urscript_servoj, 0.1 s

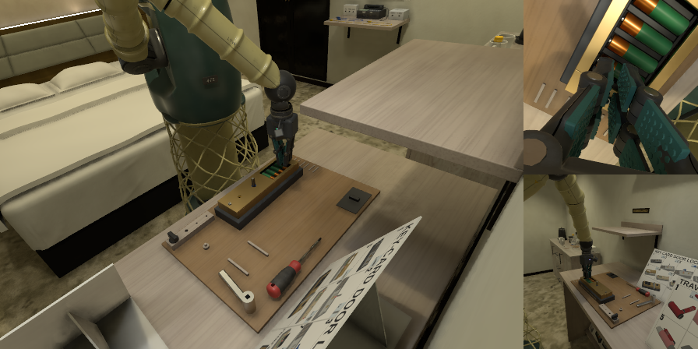R joints 129 4 43 112 -56 -42 127, 609 88 84, 0 0 -100, -79 -62 0, 8. Torso joints 604. Base. Camera 1304 -265 620, -74 29 -61, 42 90 -9
servoj([2.2451, 0.0708, 0.7441, 1.9527, -0.9819, -0.7373, 2.2185])
rq_move(237)
set_torso([0.604])
set_base([0.000, 0.000, 0.0000])

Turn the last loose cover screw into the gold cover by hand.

servoj([2.2623, 0.0551, 0.7273, 1.9571, -0.9541, -0.7207, 2.3360])
rq_move(203)
